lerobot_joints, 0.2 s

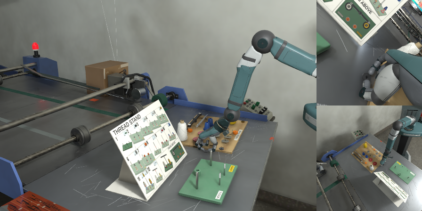R joints 33 56 112 -24 0, 514 -273 2, 0 0 -100, 84 -54 0, 8, tips 18 30 107, 18 63 108, 6 43 66. Torso joints 803. Base. Camera 1010 1162 757, -17 -93 -32, -98 18 -2
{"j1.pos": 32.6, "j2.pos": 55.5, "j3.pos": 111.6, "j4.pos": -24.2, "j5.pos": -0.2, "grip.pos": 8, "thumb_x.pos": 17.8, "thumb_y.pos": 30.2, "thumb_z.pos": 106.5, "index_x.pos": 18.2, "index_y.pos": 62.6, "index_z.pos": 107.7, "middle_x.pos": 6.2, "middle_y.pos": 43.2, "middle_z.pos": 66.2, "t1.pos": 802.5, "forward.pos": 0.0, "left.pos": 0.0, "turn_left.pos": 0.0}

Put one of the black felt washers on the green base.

{"j1.pos": 32.6, "j2.pos": 54.1, "j3.pos": 112.3, "j4.pos": -23.4, "j5.pos": -0.2, "grip.pos": 0, "thumb_x.pos": 18.4, "thumb_y.pos": 34.2, "thumb_z.pos": 104.3, "index_x.pos": 18.9, "index_y.pos": 57.9, "index_z.pos": 105.6, "middle_x.pos": 6.2, "middle_y.pos": 43.2, "middle_z.pos": 64.5, "t1.pos": 802.6, "forward.pos": 0.0, "left.pos": 0.0, "turn_left.pos": 0.0}
